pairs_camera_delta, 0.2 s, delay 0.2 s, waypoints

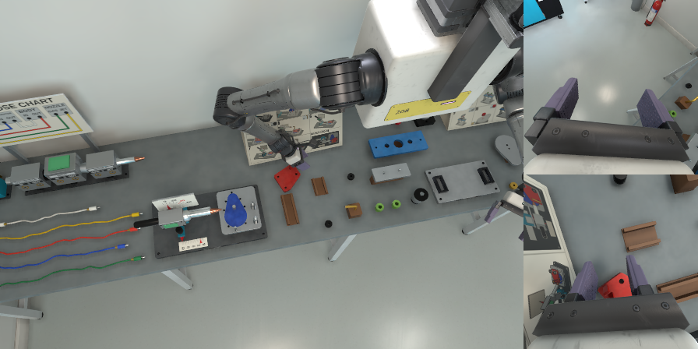R 172 -53 1496, 62 42 66, 8 81 -59, 47. L 750 163 1120, -44 87 22, -82 -49 30, 94. Base. Camera 1411, -1 -42 -91

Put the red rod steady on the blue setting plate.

R: position x=-21 y=+8 z=+11 rotation rx=+6.4 ry=+4.1 rz=+29.6 | L: position x=+0 y=+0 z=+0 rotation rx=+0.0 ry=+0.0 rz=-0.1 | base forward=+0 left=+0 turn_left=+0.1
